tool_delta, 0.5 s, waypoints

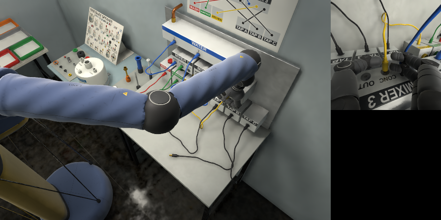R 240 942 761, -12 93 34, -65 -33 68, 18, tips 0 -21 159, 15 20 160, -15 20 160. Base. Camera 1961, -5 80 60, 100 6 0

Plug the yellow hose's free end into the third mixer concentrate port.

R501500503500500500493t500501500i500491500m500497499 B500500500
